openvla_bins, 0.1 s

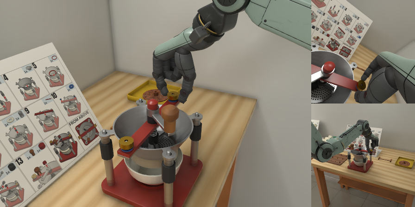R 42 -26 638, 3 87 50, -74 -32 59, 18, tips 19 30 149, 20 82 150, 8 53 87, -13 49 79. Base. Camera 482, -2 -87 -50

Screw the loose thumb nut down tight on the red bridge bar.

128 128 128 128 109 117 40 128 128 128 128 128 128 128 128 128 128 128 128 128 128 128
